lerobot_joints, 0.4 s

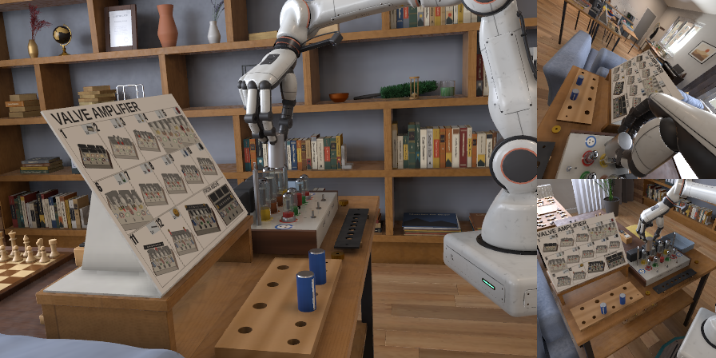R joints 33 5 93 12 88 -109, 556 -156 1040, 2 0 -100, 74 67 1, 27, tips 21 39 176, 35 88 178, 9 87 177, -14 61 79, -31 59 72. Torso joints 377. Base. Camera 700 1028 1178, -10 -98 -20, -99 12 -6
{"j1.pos": 32.7, "j2.pos": 5.0, "j3.pos": 92.7, "j4.pos": 12.0, "j5.pos": 87.7, "j6.pos": -108.6, "grip.pos": 20, "thumb_x.pos": 21.0, "thumb_y.pos": 39.4, "thumb_z.pos": 176.1, "index_x.pos": 34.6, "index_y.pos": 87.8, "index_z.pos": 178.1, "middle_x.pos": 8.7, "middle_y.pos": 87.4, "middle_z.pos": 177.5, "ring_x.pos": -14.0, "ring_y.pos": 60.6, "ring_z.pos": 79.3, "little_x.pos": -31.1, "little_y.pos": 59.4, "little_z.pos": 71.9, "t1.pos": 377.1, "forward.pos": 0.0, "left.pos": 0.0, "turn_left.pos": 0.0}

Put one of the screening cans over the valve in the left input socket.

{"j1.pos": 33.1, "j2.pos": 4.1, "j3.pos": 100.2, "j4.pos": 14.4, "j5.pos": 84.0, "j6.pos": -112.7, "grip.pos": 9, "thumb_x.pos": 24.6, "thumb_y.pos": 64.4, "thumb_z.pos": 169.2, "index_x.pos": 31.6, "index_y.pos": 72.2, "index_z.pos": 173.1, "middle_x.pos": 8.7, "middle_y.pos": 76.2, "middle_z.pos": 173.4, "ring_x.pos": -14.1, "ring_y.pos": 60.4, "ring_z.pos": 79.4, "little_x.pos": -30.5, "little_y.pos": 59.4, "little_z.pos": 71.9, "t1.pos": 377.2, "forward.pos": 0.0, "left.pos": 0.0, "turn_left.pos": 0.0}
